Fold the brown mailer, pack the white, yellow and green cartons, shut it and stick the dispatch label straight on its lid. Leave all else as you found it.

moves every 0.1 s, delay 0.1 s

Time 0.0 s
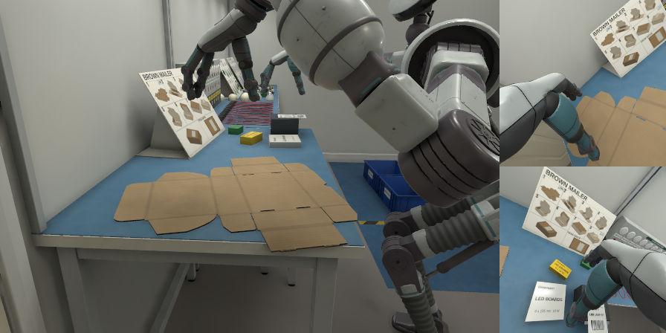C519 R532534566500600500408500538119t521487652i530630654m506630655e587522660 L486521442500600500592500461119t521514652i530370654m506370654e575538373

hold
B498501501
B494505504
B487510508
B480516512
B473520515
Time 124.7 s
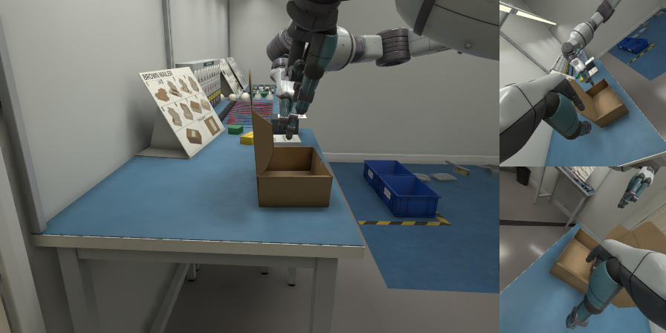C519 R527553489491600500499500400119t521470644i527647640m506614641e627498567 L521518397487597521499521402016t522467653i523416655m508446593e620501316

Rt499487488i503513490
Rt499496495m500517493
Rt500498497
R501500505500500499500t501502500i500499502m500499502
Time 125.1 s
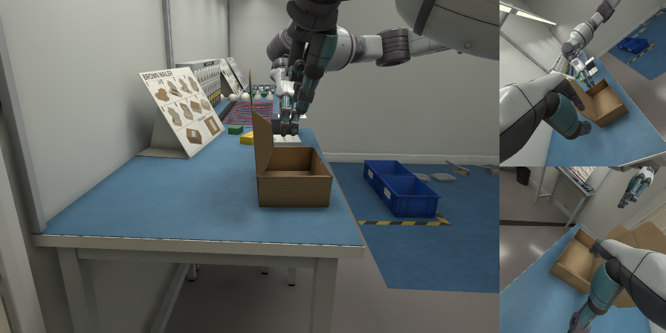C519 R527553489491600500499500400119t521456631i530659630m506660632e627498567 L521518397487597521499521402016t522467653i523416655m508446593e620501316

R503501525500500498500t500500499i500500501m501500500
R505502545500500497500t500503502i500498502m500499501
R506502557499501496500i500498502m500498502e514496519
R507502557499500495500t500505505i500494505m500494505e513495517
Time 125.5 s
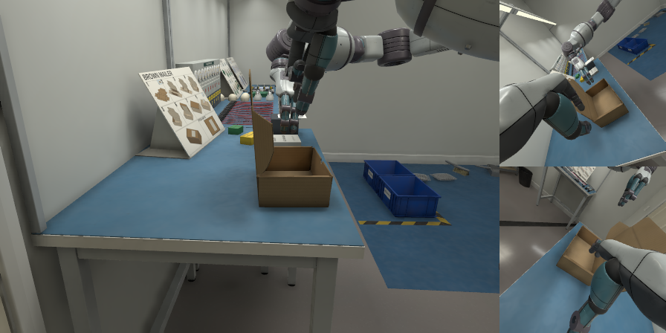C519 R529554504495600500499500400119t521459632i530658633m506658634e631498572 L521518397487597521499521402016t522467653i523416655m508446593e620501316

R506502557500500495500t500507508i500492508m500492508e511495514
R506503555501500495500t500510509i500490509m500490509e510497511
R505501555501501496500t500511508i500489509m500489509e509495510
R506502556501501496500t500509505i500494504m500494504e507495509
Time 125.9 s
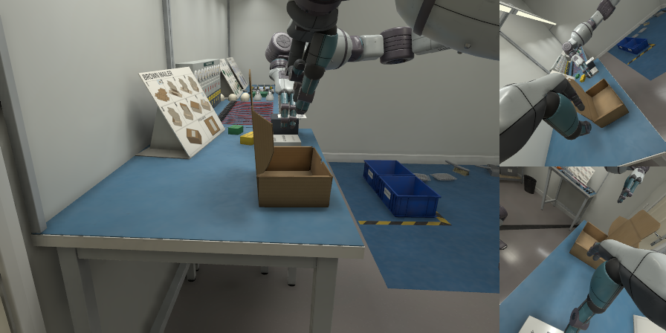C519 R531555527501600499498499400119t521469642i530647643m506646644e636496578 L521518397487597521499521402016t522467653i523416655m508446593e620501316

R506502556500500495500i500494504m500495504e505495506
R506503557500500495500t500503502i500493505m500494505e502496503
R505502557501501495500t500502501i500490506m500491506e500495501
R505501551501501496500t500503502i500494503m500494503e498494500
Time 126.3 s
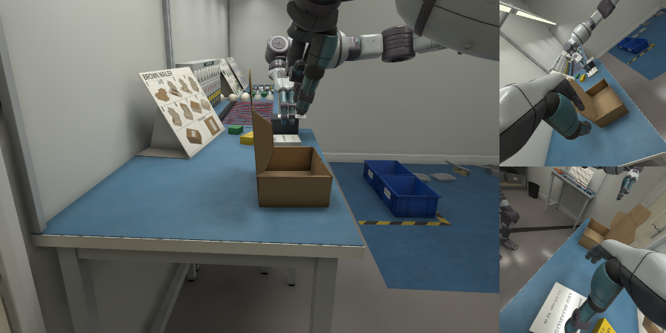C519 R534556550507600499497499400119t521476646i530638649m506638651e637494580 L521517397487597521499521402016t522467653i523416655m508446593e620501316

R504501531t500506503i500495502m500495502
Rt500498498i500499500m500499500
Rt500503500i500495502m500496501 L500500500
Rt500502502i500500501m500499501
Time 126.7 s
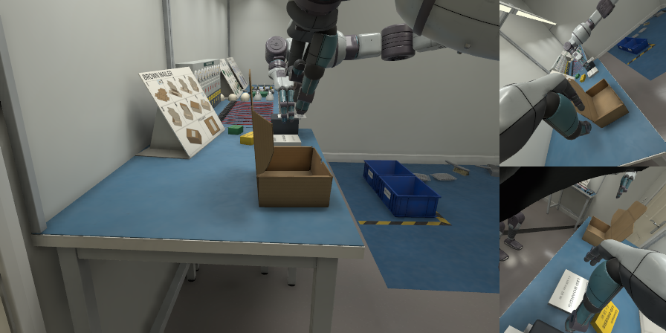C519 R535556558509600499497499400119t521479647i530633651m506634652e637493580 L521518397487597521499521402016t522467653i523416655m508446593e620501316

Rt500501502i500500501
Rt500502502
Rt500503501i500498501m500499500
Ri501500500m499500500
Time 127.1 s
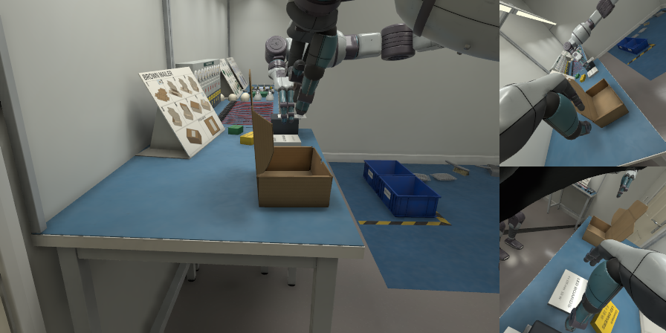C519 R535556558509600499497500400119t521483650i530632652m506633653e637493580 L521518397487597521499521402016t522467653i523416655m508446593e620501316

R499500500i500501500m500501500
Rm500501500
hold
Ri500499500
hold
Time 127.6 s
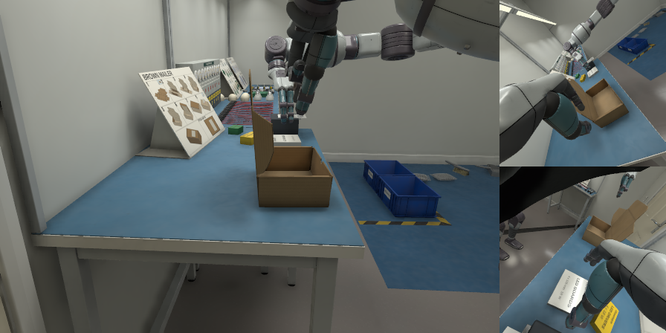C519 R535556558509600499497500400119t521484650i530633652m506634653e636493579 L521518397487597521499521402016t522467653i523416655m508446593e620501316

R499511499t500496498i500503498m500503498
R497528496
R496540496500499500500i500503498
R497539497
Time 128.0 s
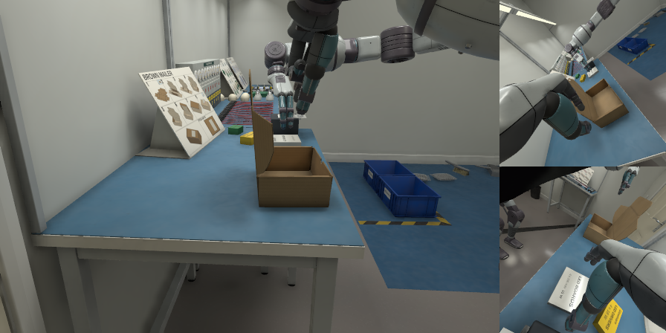C519 R534565557509600499498499400119t521480648i530636650m506636651e635498576 L521518397487597521499521402016t522467653i523416655m508446593e620501316

R499533499
R500526500m500499500e496508492
R500516500t500503502i500497502m500496502e497503495
R500507501t500504503i500496503m500495503
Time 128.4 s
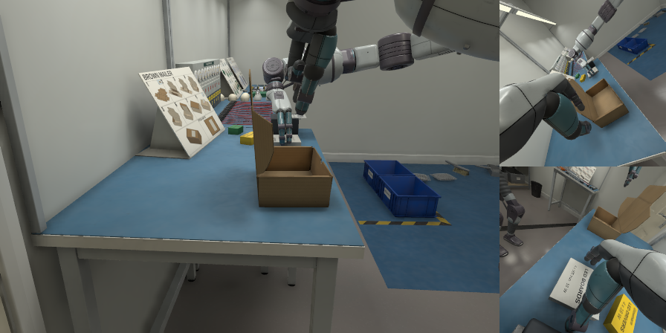C519 R534576556509600499498499400119t521480648i530636650m506635652e633501573 L521517397487597521499521402016t522467653i523416655m508446593e620501316

Rt500505503i500495503m500495503
Ri500497501m500499500
Rt500506502i500494502m500497501
Rt500503501i500497501
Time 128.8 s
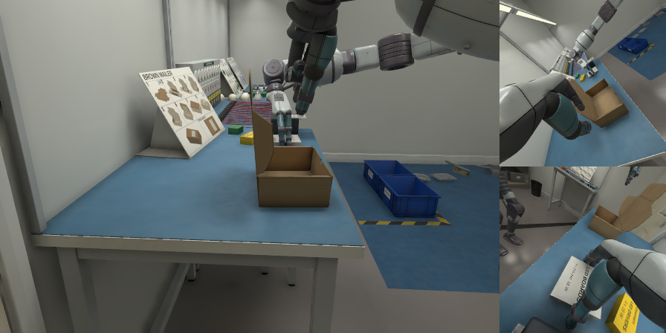C519 R534576557509600499498500400119t521485652i530627654m506631654e633502573 L521518397487597521499521402016t522467653i523416655m508446593e620501316

R500500501t500505502m500496501
Rm500495500
R500500501t500504501
Rt500503501m500501500
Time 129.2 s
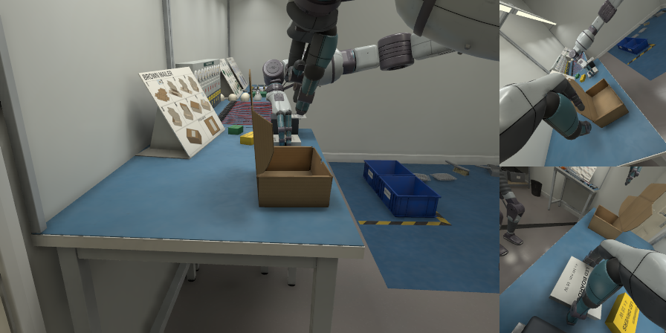C519 R534576557509600499498500400115t521491653i530626655m506625655e633502573 L521518397487597521499521402016t522467653i523416655m508446593e620501316

Rt500508502i500496501m500499500
Rt500516503i500491502m500496500
Rt500523503i500486503m500492500
Rt500525503i500485503m500493501
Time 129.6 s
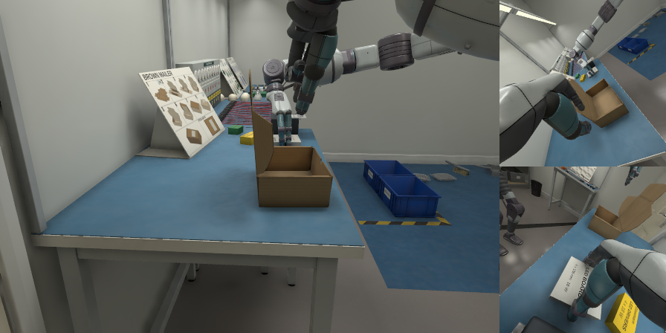C519 R534576557509600499498499400109t521494654i530624655m506623655e633502573 L521518397487597521499521402016t522467653i523416655m508446593e620501316

R500501501t501527503i499484503
Rt501528503
Rm500494500
R500501501
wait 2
R500484501
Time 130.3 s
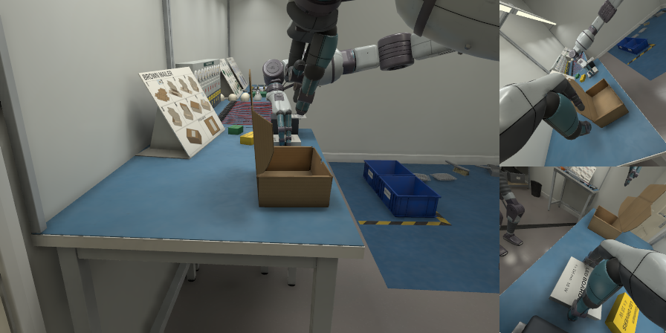C519 R534576557509600499498499400108t521495654i529623655m506623655e633502573 L521518397487597521499521402016t522467653i523416655m508446593e620501316

R500468499
R500458491
R502463479
R502473465e504491508
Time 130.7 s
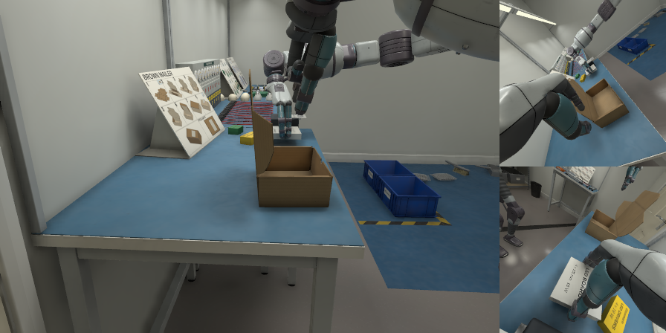C519 R534565555509600499498500400108t521494654i529623656m506622655e635497577 L521518398487597521499521402016t522467653i523416655m508446593e620501316

R501484454e501495503
R502492447e499500500
R502492445e497502497
R503493445e496503495
